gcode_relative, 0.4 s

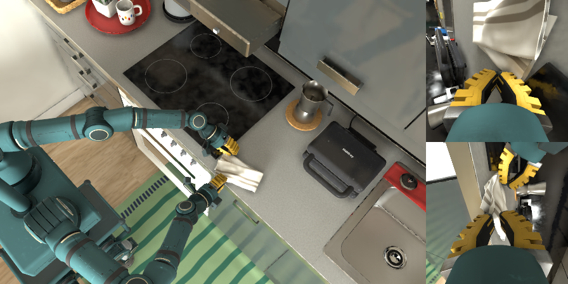R 568 -416 927, 94 8 -34, 34 3 94, 11. L 691 -360 924, 28 -76 -59, -20 55 -81, 0. Camera 170 -710 2226, 34 30 -89, 71 -71 3

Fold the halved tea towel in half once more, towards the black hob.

T1 G91 G1 X-1.8 Y-0.9 Z0.1 A0.0 B0.0 C0.0 S60.6
